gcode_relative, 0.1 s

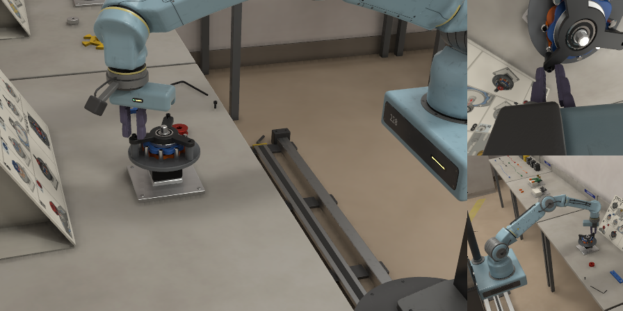R 738 33 117, 0 0 -100, -86 51 0, 15. Base. Camera 921 1213 743, -26 -83 -49, -96 29 2

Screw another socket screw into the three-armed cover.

G91 G1 X-0.5 Y1.0 Z0.2 A0.0 B0.0 C7.8 S14.8
